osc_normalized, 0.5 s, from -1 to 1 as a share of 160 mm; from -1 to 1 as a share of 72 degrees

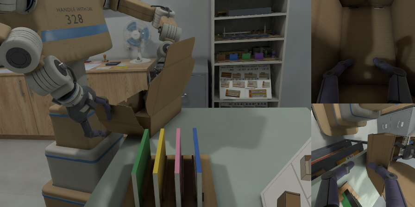R 299 -271 884, 9 66 -75, 10 74 67, 33, tips 0 -30 146, 0 19 147. L 351 5 819, -5 -48 -88, -99 10 0, 49, tips 0 33 146, 0 -32 147. Base. Camera 683 -842 1169, -35 88 -33, 94 34 -7

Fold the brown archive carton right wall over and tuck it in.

[0.015, 0.044, 0.015, 0.004, -0.003, 0.000, 1.00, 0.000, 0.175, -0.077, 0.000, -0.242, -0.135, 0.000, 0.000, 0.000, 0.000, 0.000, 0.000, -0.06, 0.000, 0.000, 0.000, 0.000, 0.000, 0.000, 0.000, 0.000, 0.000]
